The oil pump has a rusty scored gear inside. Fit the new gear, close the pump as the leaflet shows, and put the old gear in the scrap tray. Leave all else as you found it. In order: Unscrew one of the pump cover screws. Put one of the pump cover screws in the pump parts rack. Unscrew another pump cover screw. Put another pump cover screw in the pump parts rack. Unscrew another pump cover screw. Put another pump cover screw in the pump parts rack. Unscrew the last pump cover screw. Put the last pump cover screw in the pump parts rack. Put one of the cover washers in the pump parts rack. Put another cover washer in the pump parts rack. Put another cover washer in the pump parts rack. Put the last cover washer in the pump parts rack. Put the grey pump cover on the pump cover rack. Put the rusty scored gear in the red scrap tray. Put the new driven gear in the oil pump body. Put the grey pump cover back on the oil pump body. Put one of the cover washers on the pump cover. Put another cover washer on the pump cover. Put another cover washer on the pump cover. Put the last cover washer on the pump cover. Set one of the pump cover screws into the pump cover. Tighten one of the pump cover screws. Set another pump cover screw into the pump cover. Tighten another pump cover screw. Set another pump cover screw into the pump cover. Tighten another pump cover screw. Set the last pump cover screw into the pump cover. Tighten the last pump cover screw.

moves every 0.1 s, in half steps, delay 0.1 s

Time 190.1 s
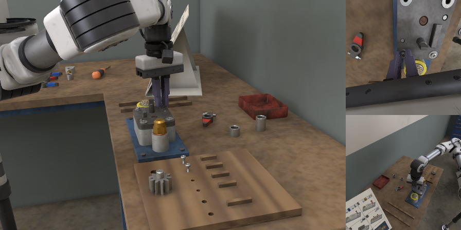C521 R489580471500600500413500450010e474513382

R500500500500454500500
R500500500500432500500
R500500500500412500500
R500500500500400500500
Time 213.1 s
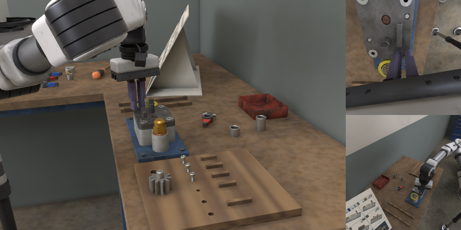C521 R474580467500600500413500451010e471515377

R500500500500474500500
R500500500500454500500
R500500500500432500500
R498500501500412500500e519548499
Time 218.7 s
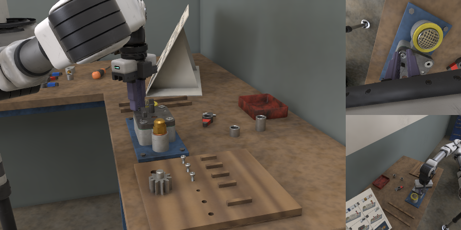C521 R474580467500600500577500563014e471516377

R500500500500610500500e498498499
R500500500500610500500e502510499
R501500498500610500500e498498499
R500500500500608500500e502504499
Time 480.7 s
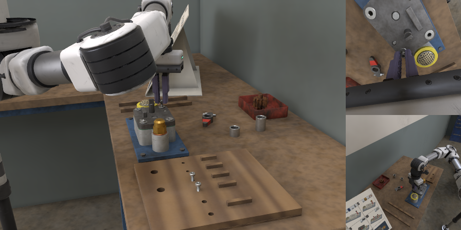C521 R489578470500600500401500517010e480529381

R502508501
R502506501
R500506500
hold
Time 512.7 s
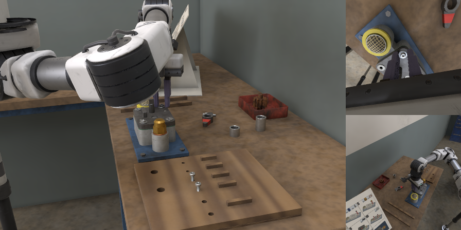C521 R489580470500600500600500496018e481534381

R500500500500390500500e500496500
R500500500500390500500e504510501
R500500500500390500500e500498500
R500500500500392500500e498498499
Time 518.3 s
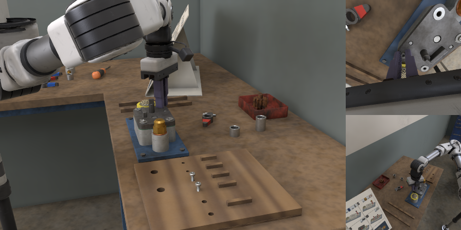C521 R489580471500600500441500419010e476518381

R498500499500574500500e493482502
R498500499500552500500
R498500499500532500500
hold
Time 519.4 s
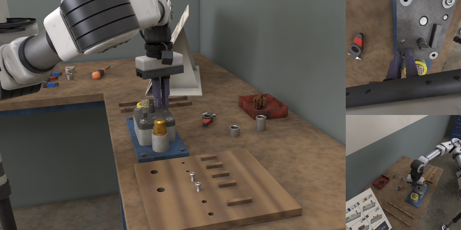C521 R489580471501600500413501451010e474514381

hold
R502500501500492500500
R502500501500482500500
R500500500500464500500
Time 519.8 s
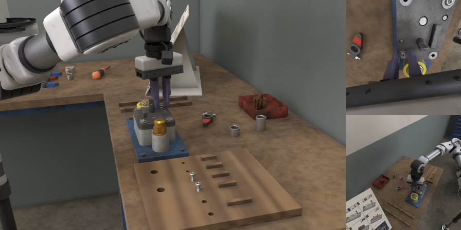C521 R489580471501600500415501448018e475515381

R500500500500444500500
R500502500500422500500
R502502501500404500500e517542499
R500500500500394500500e518546501
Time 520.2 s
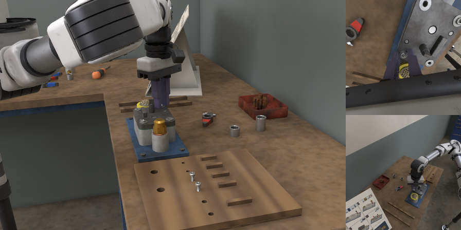C521 R489580471500600500447501415018e477521380

R500500500500392500500e516544502
R500500500498390499500e513542504
R500500500500390500500
R500500500500392500500
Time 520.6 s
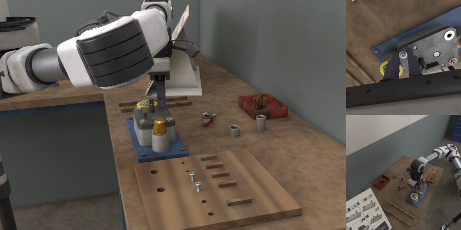C521 R489580471500600500524500403018e480530381

R500500500500392500500
R499502502500390500500
R499502502500390500500e503500503
R500500500500390500500e500494500
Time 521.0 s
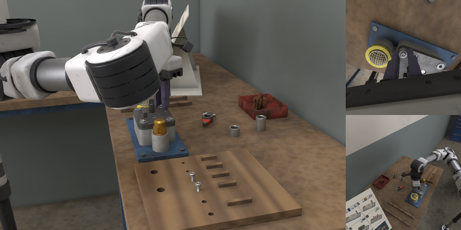C521 R489580471500600500581500441018e481536381

R501500498500392500500e498496499
R501502498500392500500e496496499
R501500498500390500500e500502500
R498500499500390500500e502506501
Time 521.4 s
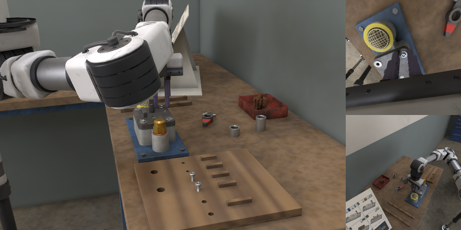C521 R489580470500600500599500516018e481534381

R499500502500390500500e500496500
R500500500500390500500e501504502
R500500500500392500500e502504501
R500500500500392500500e498494499
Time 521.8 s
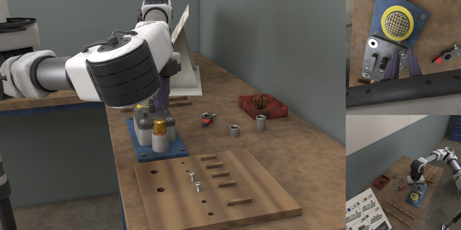C521 R489580470500600500557500582018e481535381

R500502500500390500500e500504500
R500500500500390500500e498496499
R502500501500390500500e498492499
R501500498500392500500e502508501
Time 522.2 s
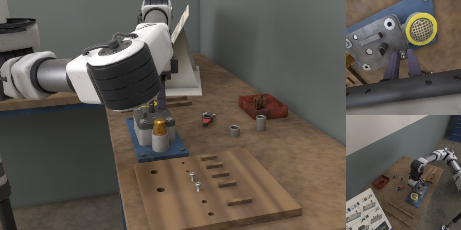C521 R489580470500600500480500598018e481535381

R500500500500392500500
R502500501500396500500
R500502500500406500500
R500500500500426500500
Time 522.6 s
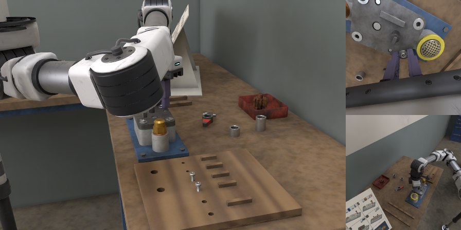C521 R489580470500600500417500556018e482539382

R500500500500448500500
R500500500500470500500
hold
hold
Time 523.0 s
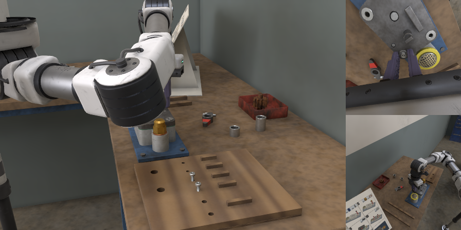C521 R489580470500600500401500517018e483542382

R500500500500500500500
hold
hold
R500500500500500500482
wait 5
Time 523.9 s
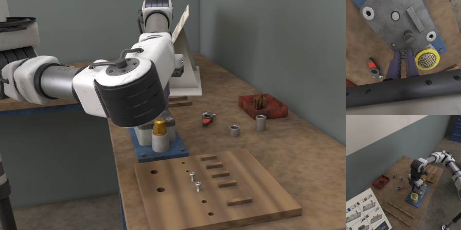C521 R489580470500600500401500517010e483542382

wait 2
R500500500498506499500
R500500500498516499500
R500500500500534500500
R500500500500556500500
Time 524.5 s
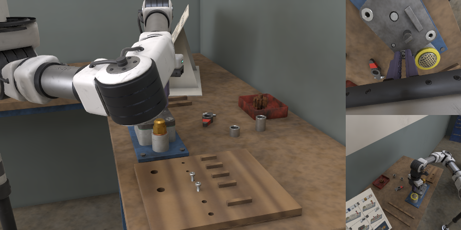C521 R489580470500600499402500522010e483542383

R500500500500578500500e484440489
R500500500500596500500e480426488
R500500500501606498500e483442493
R500500500500610500500e487458496
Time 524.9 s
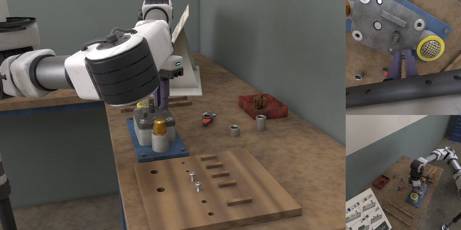C521 R489580470500600500427500569010e481532381

R500500500500610500500
R500500500500610500500e490472499
R502500501500608500500e494478500
R502500501500608500500e491472502
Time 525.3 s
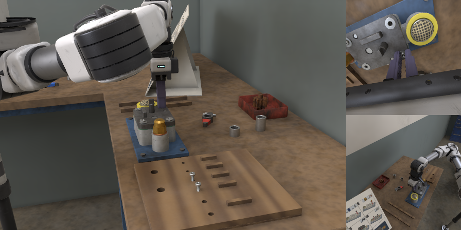C521 R489580470500600500509500600010e478523381

R500500500500610500500
R500500500500610500500
R500500500500610500500e493478502
R500500500500610500500e504510499
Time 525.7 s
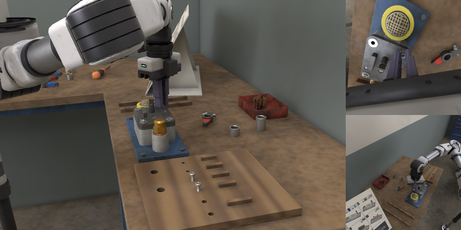C521 R489580470500600500577500563010e475516381

R500500500500610500500e500502500
R500500500500608500500e500504500
R501500498500608500500e500500500
R500500500500610500500e500498500
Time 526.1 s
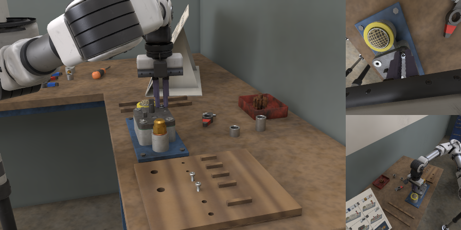C521 R489580470500600500600500499010e476517381

R500500500500610500500e499498502
R500500500500610500500e496492501
R500500500500610500500e500502500
R501500498500610500500e500498500
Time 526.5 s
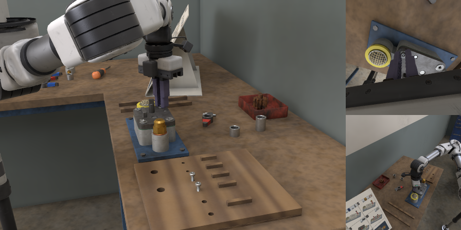C521 R489580471500600500569500428010e475517381

R500500500500610500500e504508499
R500500500500610500500e499496502
R500500500500610500500e500504500
R500500500500610500500e498498501
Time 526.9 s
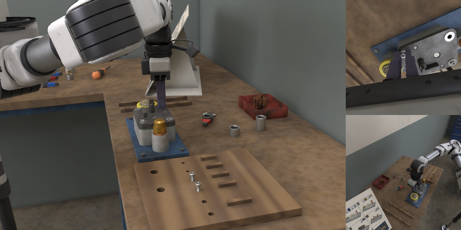C521 R489580471500600500496500400010e476517381

R500500500500604500500e498494501
R500500500500594500500e504504501
R500500500500574500500e504502501
R500500500500552500500e498492501
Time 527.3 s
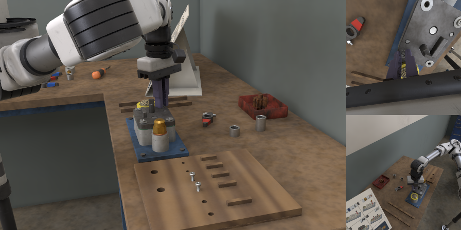C521 R489580471501600500424501434010e476517381

R500500500500532500500
hold
hold
hold
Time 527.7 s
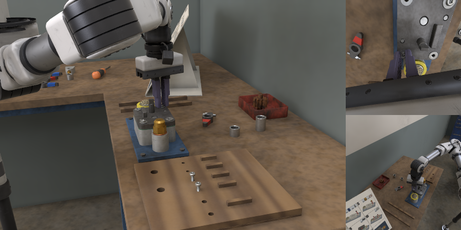C521 R489580471500600500413500450010e475516381

hold
R500498500
hold
R500496500
hold
hold
R502496501500500500514
R502496501500500500510
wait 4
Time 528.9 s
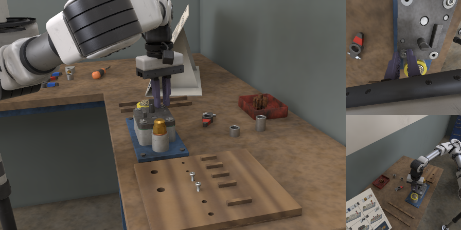C521 R489580471500600500413500450020e475516381

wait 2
R498492499
R498482499500498500500
R501470498500482500500
R504460495500460500500
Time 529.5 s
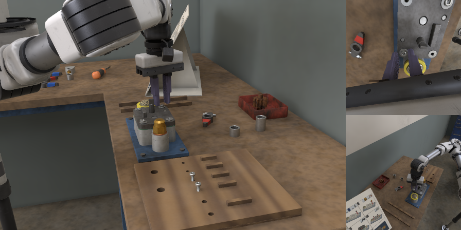C521 R489578471501600500414501450020e475515381

R505456481499434502500
R508458463499412502500e493540473
R515470448500400500500e488556461
R517484440500398500500e473542457
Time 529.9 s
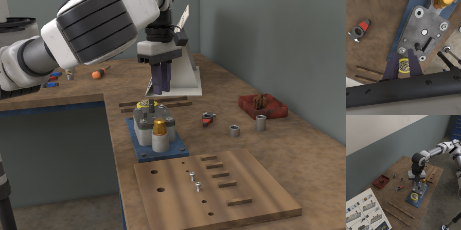C521 R491568465500600500452500412020e473522376

R518494436500398500500e459518455
R516500434498398499500e450504455
R516502434500396500500e445494458
R514504433500396500500e441494459
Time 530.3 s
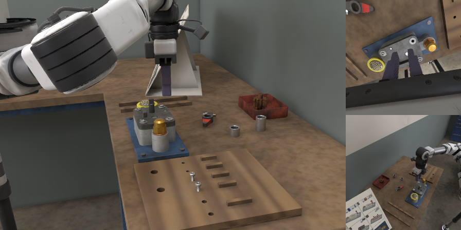C521 R494567451500600500524500403020e462524366

R514502433500398500500e446506462
R513504431500398500500e447506467
R514504433500398500500e446498470
R516504434500398500500e453504474
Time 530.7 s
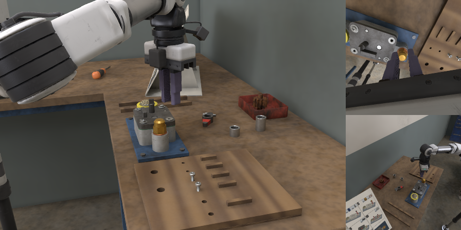C521 R496568439499600500578501438020e454525361

R518504436500396500500e456502479
R520504437501396498500e459504482
R520502437499398498500e461500485
R520502437498398499500e463498485
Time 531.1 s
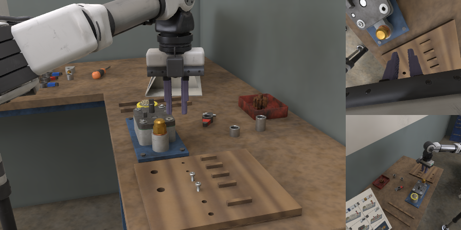C521 R500568425500600500600500508020e444525356

R518506436500398500500e466502488
R518510435500398500500e464498488
R516518436500396500500e470512488
R515524440498396499500e479532488
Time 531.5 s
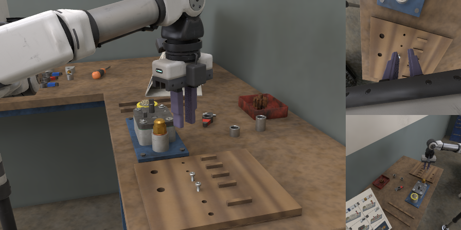C521 R504570409500600500561500579020e434527352

R511540453498398499500e480524490
R507554467498402499500e486522492
R503558480500420500500e492530492
R503560490500444500500
